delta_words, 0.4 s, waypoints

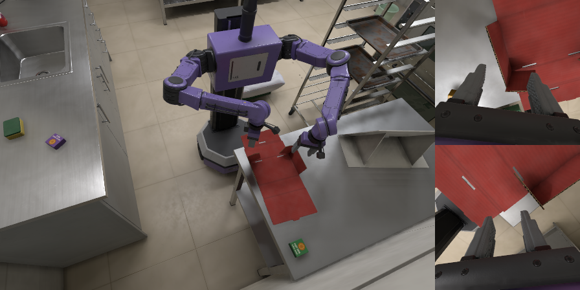R 194 881 564, 5 100 0, -24 1 -97, 41. L 422 892 517, -9 100 4, -98 -10 17, 66. Base. Camera 1802, 3 85 52, 100 -3 0

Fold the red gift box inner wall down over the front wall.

R right 23 down 42 away 105 tipnear 21 ccw 19 tipleft 2 close 21 L right 17 down 46 near 56 tipnear 1 ccw 24 tipright 5 close 12 B500500500
